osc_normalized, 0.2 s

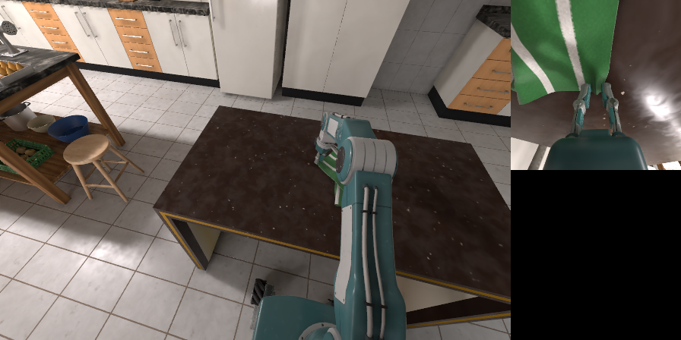R 681 62 13, 1 0 -100, -73 68 -1, 16. Base. Camera 17 175 679, 62 16 -77, 25 -97 0

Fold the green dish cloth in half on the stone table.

[0.021, -0.019, 0.003, 0.000, 0.000, 0.000, 0.77, 0.000, 0.000, 0.000]
